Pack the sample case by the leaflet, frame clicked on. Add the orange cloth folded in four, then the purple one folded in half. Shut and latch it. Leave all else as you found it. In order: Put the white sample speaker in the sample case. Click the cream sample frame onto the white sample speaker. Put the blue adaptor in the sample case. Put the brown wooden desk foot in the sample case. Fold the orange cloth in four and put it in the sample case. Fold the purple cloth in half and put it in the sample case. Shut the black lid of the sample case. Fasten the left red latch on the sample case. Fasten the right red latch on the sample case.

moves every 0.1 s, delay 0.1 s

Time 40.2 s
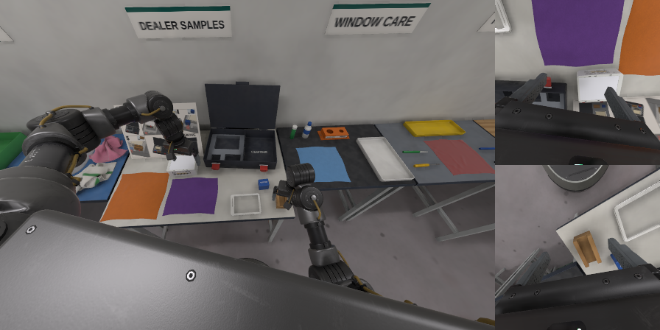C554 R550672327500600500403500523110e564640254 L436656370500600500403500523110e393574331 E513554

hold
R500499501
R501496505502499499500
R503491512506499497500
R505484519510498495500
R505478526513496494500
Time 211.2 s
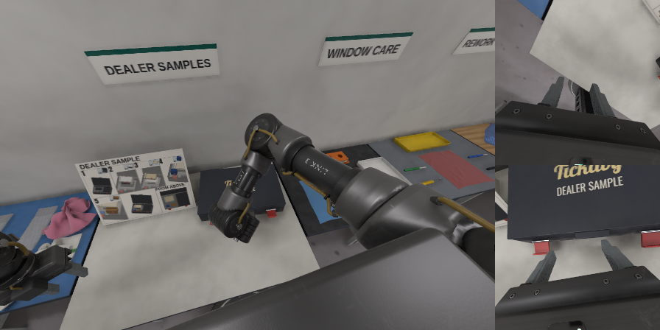C548 R491668329478581554594502534086e516572335 L392630270500600500580500559050e349537235 E483548

R460511477510474505460e504528493
R469510483508479505460e507514499
R479507489507484504460e495497497
R483507490505486504460e492489497
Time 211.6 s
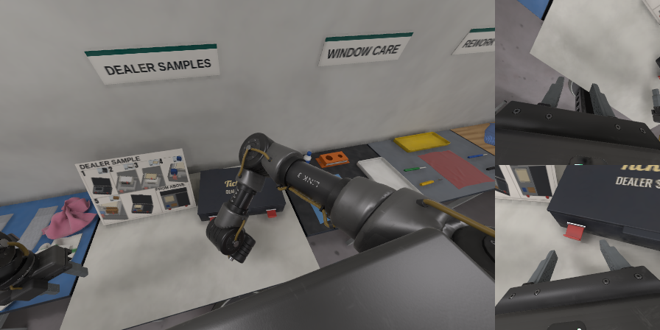C548 R475672321455572554578501563066e515579332 L392630270500600500580500559050e349537235 E483548

R484508490504489503460e505497505
R489513495502494502460e527514512
R495518500500497501470e539527512
R498520504500499501500e536532505
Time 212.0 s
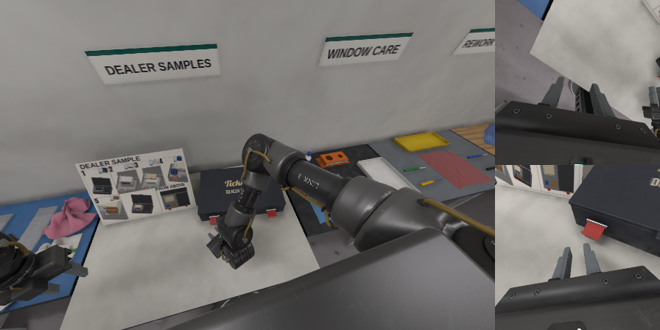C548 R470678318447567551569499572009e526585336 L393630270500600500580500559050e350537235 E483548

R498520509e526528499
R497521514e517521497
R496517517e515514499
R497510518e516510501
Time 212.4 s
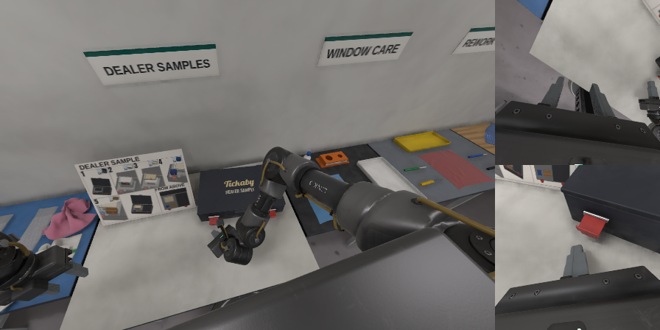C548 R468687322446567551569499573000e535596335 L392630270500600500580500559050e349537235 E483548

R499504513e511506501
hold
R500494500e505499502
R499486499e511498505
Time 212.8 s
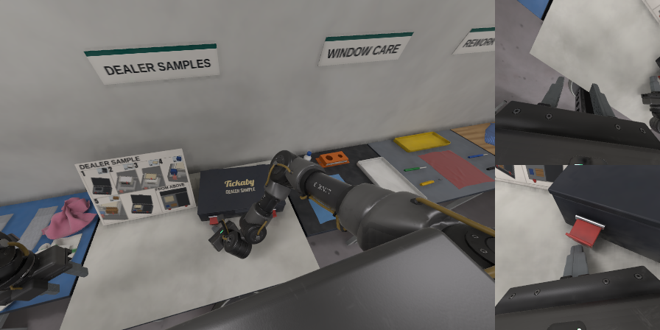C548 R468688326446567551568500573000e538597336 L392630270500600500580500559050e349537235 E483548

R500483501e516500505
R500484503e518501505
R499484508e515499505
R499485512e511495506
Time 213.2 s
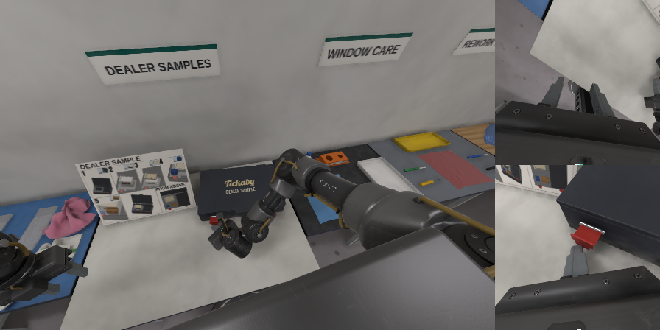C548 R468681325446568550568500573000e546598338 L392630270500600500580500559050e349537235 E483548

R499486515e509493506
R498490513e508494505
R499493509e506496503
R499495506e504498502
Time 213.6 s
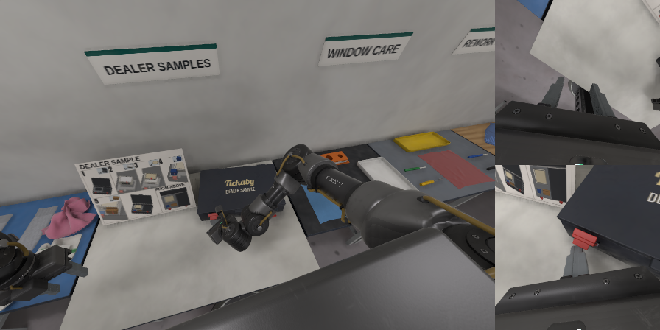C548 R467676330446567551568500573000e549595339 L392630270500600500580500559050e349537235 E483548

R500497503
hold
hold
hold
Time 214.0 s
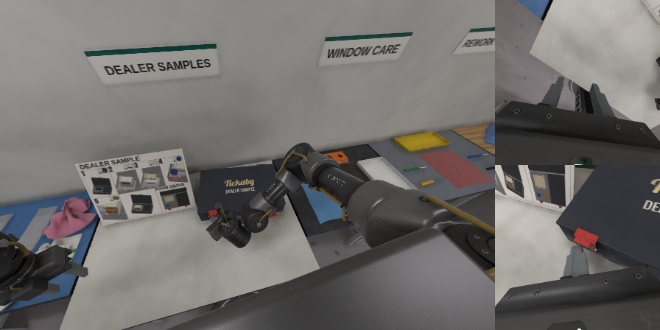C548 R467675331446567551568500573000e550595340 L392630270500600500580500559050e349537235 E483548

hold
hold
R502496487
R507492476
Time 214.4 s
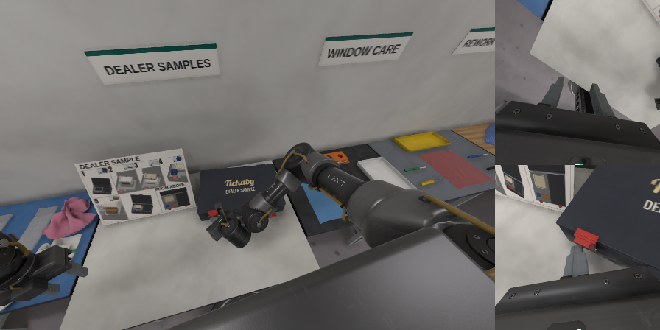C548 R468675329446567551568500573000e549595340 L392630270500600500580500559050e349537235 E483548

R520492477500504500500
R533495485500508500500
R533499493500508500500
R527501499500506500500e479479503
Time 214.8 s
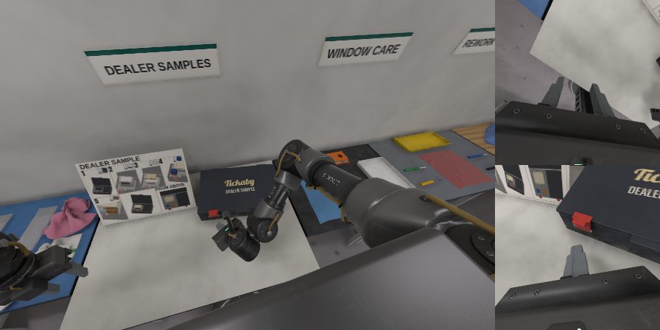C548 R479672322450567555574500567000e543590341 L392630270500600500580500559050e349537235 E483548

R523501502500505499500e483481504
R521500503501505499500e494488503
R523501503501506499500e505498503
R535502503500508499500e518505504
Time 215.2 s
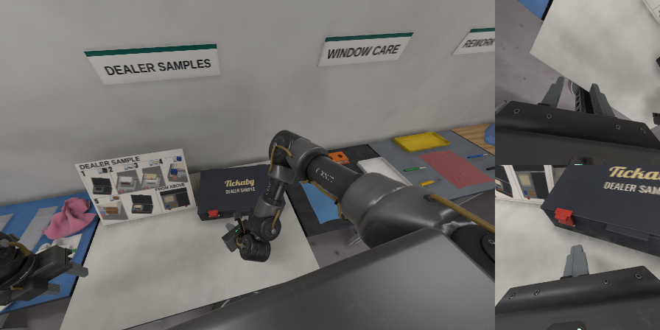C548 R488672323454566559579500561000e538583342 L393630270500600500580500559050e350537235 E483548

R551503505500512499500e531511505
R557502505500514500500e539515504
R559502505500514500500e544516503
R559502505500514500500e547514502
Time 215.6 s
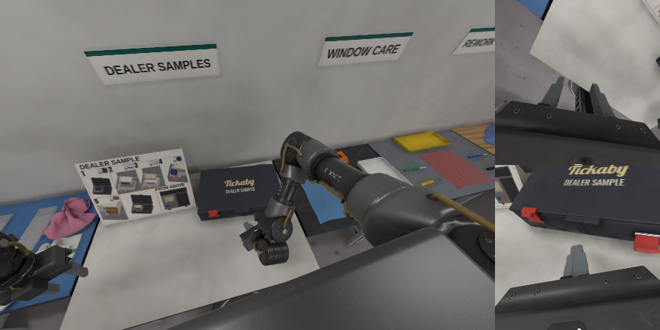C548 R510673325466567566589500546000e551587344 L392630270500600500580500559050e349537235 E483548

R558502504500514500500e547514499
R549511505500512500500e538515496
R536524506500509500500e521519492
R519531510500505499500e503518491
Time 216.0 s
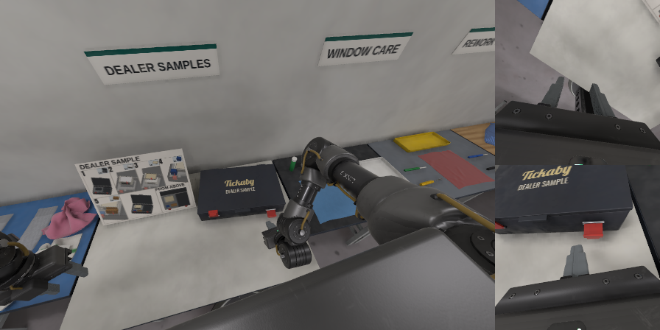C548 R531678327477567571595501531000e565593342 L392629270500600500580500559050e349537235 E483548

R506531515e488515492
R498523518500501500500e481509494
R497513519e481506495
R499505514e486503496
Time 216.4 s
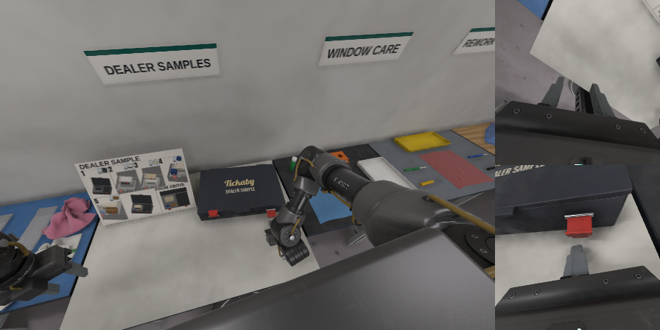C548 R532688334478567571596501529000e558597340 L392630270500600500580500559050e349537235 E483548

R500501506e496501498
R500495501e513502499
R500487499e529502501
R501483501e531498502
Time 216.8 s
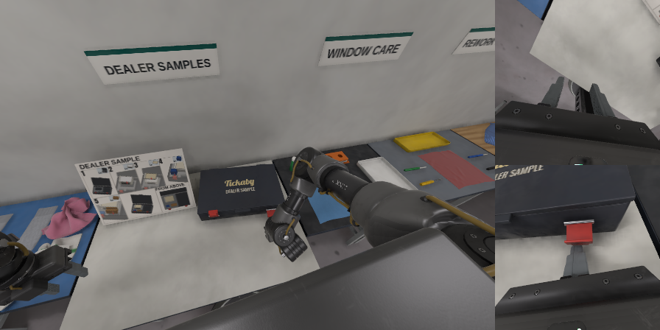C548 R532686335479567571596500529000e562598340 L392630270500600500580500559050e349537235 E483548

R500483504501500500500e525494504
R498484507
R498485508
R498486509
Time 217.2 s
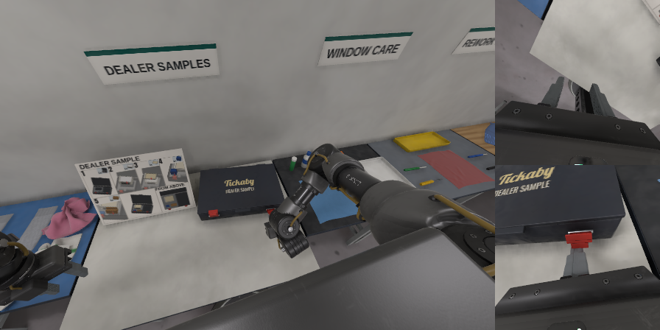C548 R532679337479567571596500528000e571595341 L392630270500600500580500559050e349537235 E483548

R498489509
R499492507
R499495506
R500498504
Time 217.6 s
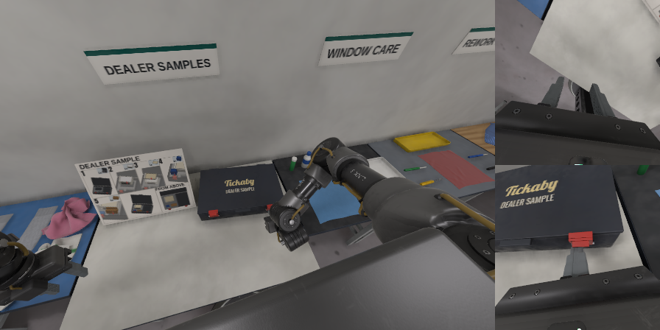C548 R531675340479567571596500528000e572591343 L392630270500600500580500559050e349537235 E483548

hold
hold
hold
R501496486
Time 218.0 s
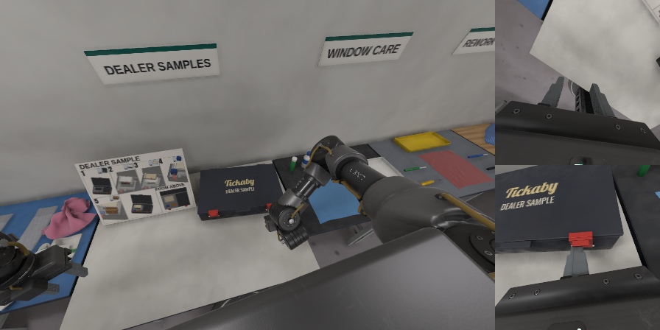C548 R531675341479567571596500529000e571591343 L392630270500600500580500559050e349537235 E483548

R503491473499500500500
R507482468496500498500
R505474469492500498540
R504473477490500498540
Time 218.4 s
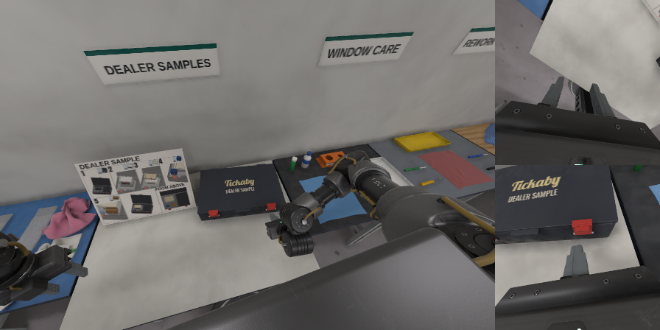C548 R533668329481572567596499528000e597601332 L392629270500600500580500559050e349537235 E483548

R501474484490499498540e550504471
R499481491493499498540e531501480
R499490497497499500534e512500492
R499496500500499501500
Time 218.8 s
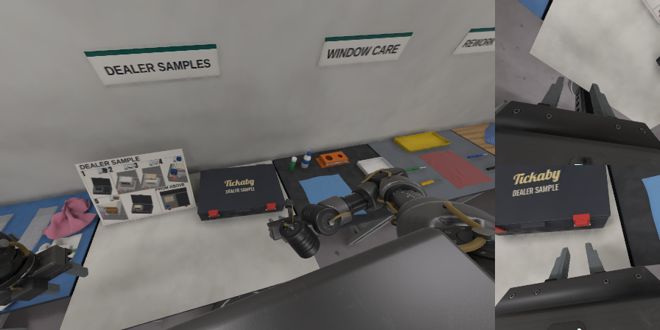C548 R533661324483579559596500528045e612603323 L392630270500600500580500559050e349537235 E483548

hold
hold
R500500500
hold
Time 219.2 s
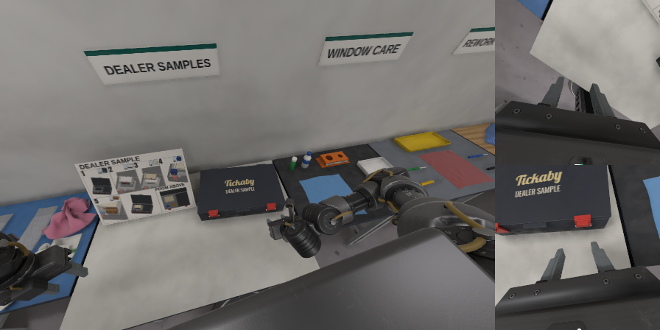C548 R533661324482579559596500529050e612602323 L392630270500600500580500559050e349537235 E483548

hold
hold
hold
hold
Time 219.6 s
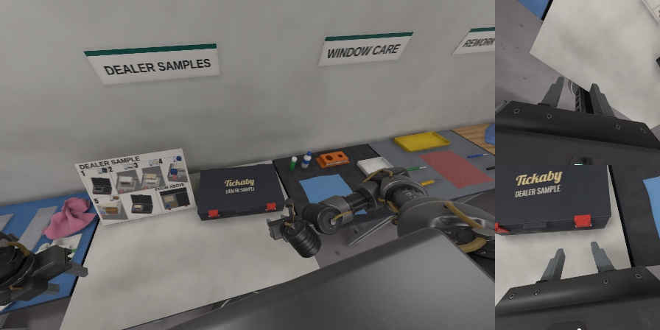C548 R533661324482579559596500529050e612602323 L392630270500600500580500559050e349537235 E483548

hold
hold
hold
hold
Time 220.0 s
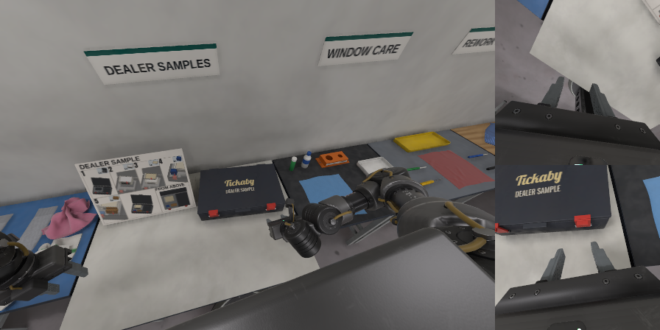C548 R533661324482579559596500529050e612602323 L392630270500600500580500559050e349537235 E483548

done
